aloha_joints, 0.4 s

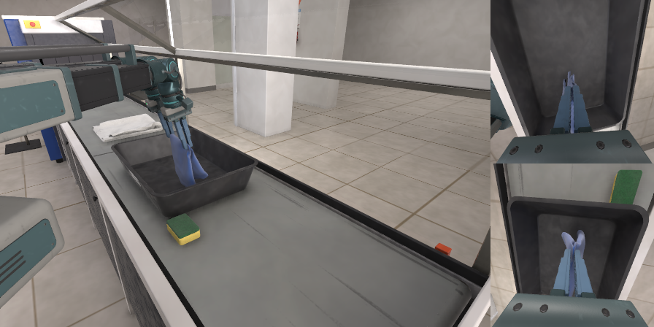R joints 10 100 99 -7 -81 -54, 675 -305 204, 14 -14 -98, -70 69 -19, 7. L joints -26 184 187 4 -79 -109, 775 -207 204, 14 -14 -98, 69 -69 20, 4. Torso joints 700. Camera -139 -611 529, 90 13 -42, 13 -99 -1
[-0.461, 0.184, 0.187, 0.067, -1.383, -1.902, 0.05, 0.170, 0.100, 0.099, -0.117, -1.411, -0.949, 0.08, 0.700]

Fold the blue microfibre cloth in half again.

[-0.480, 0.207, 0.209, 0.081, -1.324, -1.887, 0.05, 0.212, 0.120, 0.119, -0.146, -1.358, -0.985, 0.08, 0.699]
